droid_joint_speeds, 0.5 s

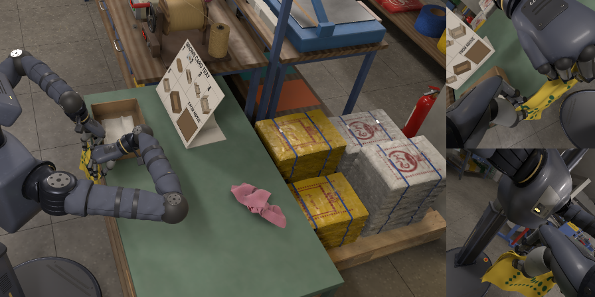R joints 81 63 -81 122 145 -86 -84, 270 -165 1029, -29 22 -93, -73 57 37, 1, tips 15 32 125, 24 48 125, 7 49 126, -10 43 56, -22 42 51. L joints 98 13 -84 117 83 -86 67, 351 -59 1028, -25 20 -95, -75 58 32, 0, tips 13 -35 125, 26 -49 125, 5 -51 125, -10 -43 56, -22 -42 51. Torso joints 680. Base. Camera -447 -963 2270, 63 30 -72, 52 -85 11

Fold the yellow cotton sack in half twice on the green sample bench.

[-0.06, 0.00, -0.02, -0.03, -0.01, 0.01, -0.06, 1.00, 0.000, 0.000, 0.000, 0.000, 0.000, 0.000, 0.000, 0.000, 0.000, 0.000, 0.000, 0.000, 0.000, 0.000, 0.000, -0.03, -0.02, -0.03, -0.03, 0.00, 0.00, -0.02, 1.00, 0.000, 0.000, 0.000, 0.000, 0.000, 0.000, 0.000, 0.000, 0.000, 0.000, 0.000, 0.000, 0.000, 0.000, 0.000, 0.000, 0.000, 0.000, 0.000]
